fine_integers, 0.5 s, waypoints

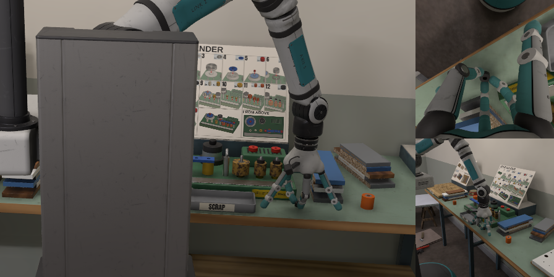R 316 -465 -7, 1 1 -100, 100 -3 1, 18, tips 0 -16 146, 99 -33 141, 10 14 145, -10 14 146, -95 -31 143. Base. Camera -1178 -19 646, 94 -12 -31, -11 -99 5
31599,-46504,-697,-22545,-21855,-162,1751,0,-1601,14562,9907,-3257,14054,977,1395,14547,-1025,1385,14590,-9546,-3141,14281,0,0,0

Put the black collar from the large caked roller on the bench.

31472,-46560,-2329,-22491,-21898,-16,303,0,-1001,14262,9963,-3217,14051,599,811,14188,-625,885,14290,-10022,-3226,13929,-2,1,-2
